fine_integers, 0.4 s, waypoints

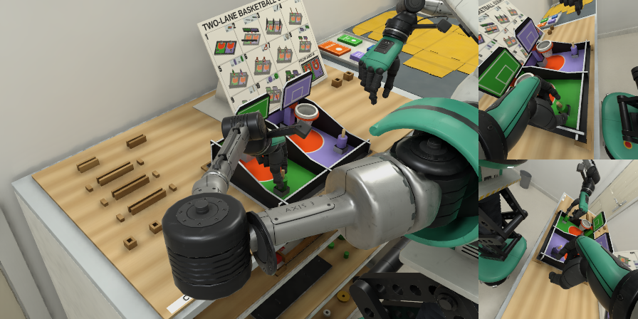R 345 -214 146, -11 1 -99, 7 100 0, 18, tips 15 24 124, 15 70 125, 6 44 74, -10 40 66, -22 39 60. L 367 113 70, -22 -13 -97, -54 84 1, 20, tips 14 -22 124, 15 -71 125, 7 -43 74, -10 -41 66, -21 -40 59. Base. Camera -109 700 707, 57 -54 -62, -69 -72 0
34476,-21418,14583,-1002,-30345,-53,1828,1498,2351,12426,1513,6967,12545,617,4392,7420,-958,3992,6616,-2161,3917,5987,36737,11321,6964,8222,-27715,978,1979,1438,-2230,12429,1530,-7096,12509,668,-4321,7414,-955,-4068,6579,-2092,-3959,5931,0,0,0

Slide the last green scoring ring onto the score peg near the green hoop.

34494,-21436,14554,-1002,-30345,-54,1841,1487,2375,12421,1501,6938,12544,607,4386,7378,-960,3984,6613,-2141,3918,5903,36766,11313,7797,8197,-27646,1039,2048,1451,-2205,12432,1517,-7104,12489,662,-4316,7329,-956,-4068,6592,-2060,-3962,5843,-3,-54,-1
